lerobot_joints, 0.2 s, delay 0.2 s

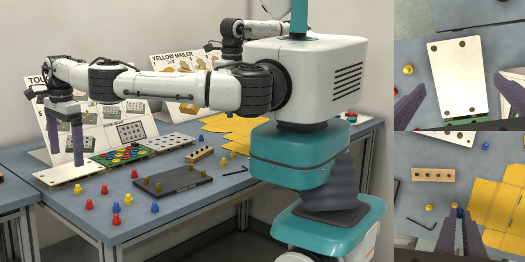R joints 103 41 -86 121 -76 95 -99, 358 -139 975, 0 0 -100, 0 -100 0, 12. L joints 91 32 -93 49 93 -89 -79, 616 314 889, 0 0 -100, 99 -12 0, 128. Torso joints 323. Base. Camera -446 1027 1354, 60 -74 -30, -78 -63 0
{"right_j1.pos": 102.5, "right_j2.pos": 40.8, "right_j3.pos": -86.4, "right_j4.pos": 120.7, "right_j5.pos": -75.9, "right_j6.pos": 95.4, "right_j7.pos": -98.9, "right_grip.pos": 9, "left_j1.pos": 91.3, "left_j2.pos": 31.6, "left_j3.pos": -93.2, "left_j4.pos": 49.4, "left_j5.pos": 92.5, "left_j6.pos": -88.9, "left_j7.pos": -79.3, "left_grip.pos": 100, "t1.pos": 322.7, "forward.pos": 0.0, "left.pos": 0.0, "turn_left.pos": 0.0}

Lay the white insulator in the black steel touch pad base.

{"right_j1.pos": 102.5, "right_j2.pos": 40.8, "right_j3.pos": -86.4, "right_j4.pos": 120.7, "right_j5.pos": -75.9, "right_j6.pos": 95.4, "right_j7.pos": -98.9, "right_grip.pos": 0, "left_j1.pos": 90.3, "left_j2.pos": 31.8, "left_j3.pos": -93.1, "left_j4.pos": 50.4, "left_j5.pos": 92.1, "left_j6.pos": -87.9, "left_j7.pos": -78.5, "left_grip.pos": 100, "t1.pos": 322.7, "forward.pos": -0.1, "left.pos": 0.0, "turn_left.pos": 0.0}
